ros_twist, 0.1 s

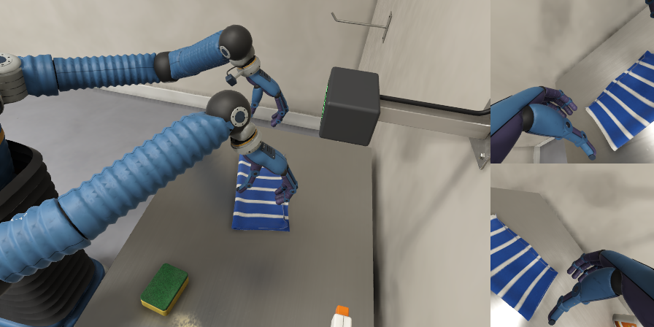R 928 30 141, -10 -3 -99, 97 20 -11, 74, tips 15 -3 142, 23 86 142, 6 86 142, -11 86 138. L 862 312 141, -10 -2 -99, -97 -20 10, 73, tips 15 2 142, 23 -86 142, 6 -86 142, -11 -87 137. Camera 1010 -546 747, -15 73 -67, 97 25 5

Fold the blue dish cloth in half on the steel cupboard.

right_twist: {linear: {x: -0.074, y: -0.037, z: 0.035}, angular: {x: -0.01, y: -0.14, z: 0.02}}
right_gripper: {position: 0.074}
right_thumb: {thumb_x: 0.000, thumb_y: 0.000, thumb_z: 0.000}
right_index: {index_x: 0.000, index_y: 0.000, index_z: 0.000}
right_middle: {middle_x: 0.000, middle_y: 0.000, middle_z: 0.000}
right_ring: {ring_x: 0.000, ring_y: 0.000, ring_z: 0.000}
left_twist: {linear: {x: -0.085, y: 0.011, z: 0.035}, angular: {x: 0.03, y: -0.15, z: 0.01}}
left_gripper: {position: 0.073}
left_thumb: {thumb_x: 0.000, thumb_y: 0.000, thumb_z: 0.000}
left_index: {index_x: 0.000, index_y: 0.000, index_z: 0.000}
left_middle: {middle_x: 0.000, middle_y: 0.000, middle_z: 0.000}
left_ring: {ring_x: 0.000, ring_y: 0.000, ring_z: 0.000}
